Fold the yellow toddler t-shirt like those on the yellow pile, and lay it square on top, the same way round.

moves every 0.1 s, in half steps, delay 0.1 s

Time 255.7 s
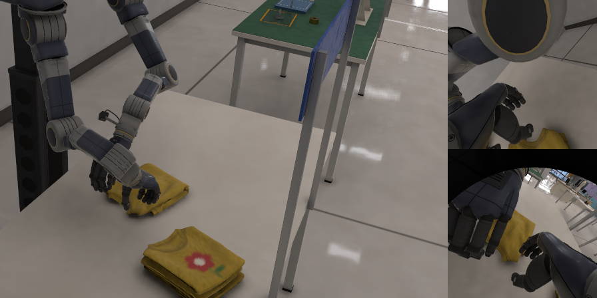C530 R464742588489599508557499582052t515514624i521580626m504581626r487581622l472584609e411709617 L442740606503597478550518585052t515487624i521419625m504419625r487419622l472416610e469703715

R498492505r500513499 L509476538499486503500t500506500
R498494505 L511474541499484503500l500497499
R498494505 L513474545497484504500
R498494505t500499500 L516474548497482504500
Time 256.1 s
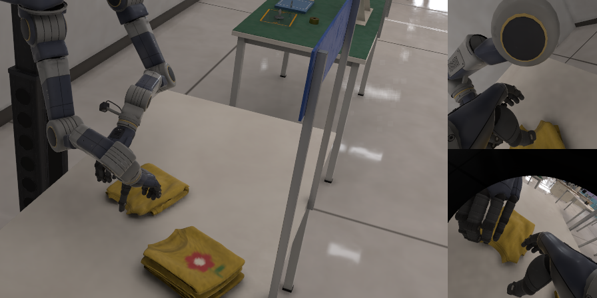C530 R464741589489599508557499582084t515497624i521596626m504597626r487597621l472597606e411709617 L444735614503597477540520589070t515495624i521411625m504411625r487410621l473410609e465708724

R499492507497500499500 L518476551498480505500
R498492510 L524482555498480505500
R498494510 L528490558497480504500
R499494512 L533494559495480503500
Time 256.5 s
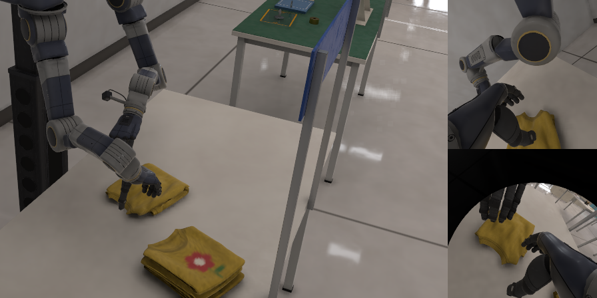C530 R464740590489599507557500582085t515497624i521596626m504597626r487597621l472598605e411710618 L450730625503597475525524594070t515495624i521411625m504411625r487410621l473409608e454714736

R499494512 L537494562495478503500
R500496513499500498500 L539496566496478502500
R500496518498502496500 L539498568496478502500
R502494523 L543498570495478503500
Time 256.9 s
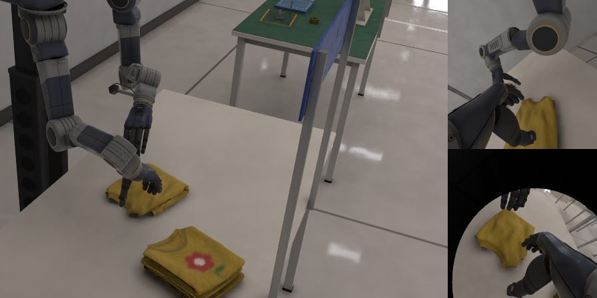C530 R464739593490599507557500582085t515497624i521596626m504597626r487597621l472598605e410711620 L459729638505596471509528596070t515495624i521411625m504411625r487410621l473409608e430717744

R505494529499500498500 L544500572495478503500
R506496535499500498500 L545500574495478503500e405482484
R508498539498502496500 L545500574495476503500
R509498542 L545500574495476503500
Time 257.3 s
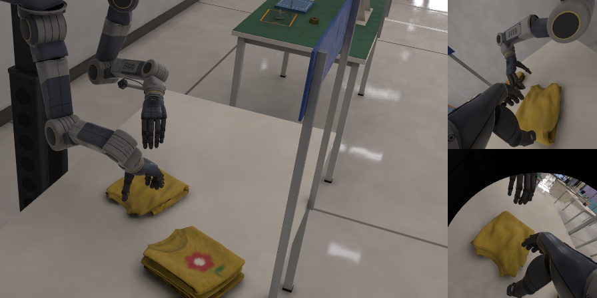C530 R466738599492600506558500581085t515497624i521596626m504597626r487597621l472598605e408712624 L469729654508594468491533594070t515495624i521411625m504411625r487410621l473409608e408713742

R510498544499500498500 L546500576495478503500
R509498542498500496500 L545500574495476504500
R508498540 L546502571497476504500e477490476
R507498537498502496500 L542502568496476500500
